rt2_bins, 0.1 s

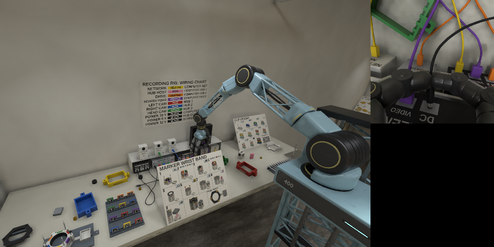R 54 -796 916, -19 -2 -98, 98 7 -19, 0, tips 0 -12 158, 30 95 176, 0 7 161, -30 95 176. Base. Camera 785 222 1636, -44 -81 -39, -89 46 5

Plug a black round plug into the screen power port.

0 128 128 128 128 128 128 255 128 128 128 128 128 128 128 128 128 128 128 128 128 128 128
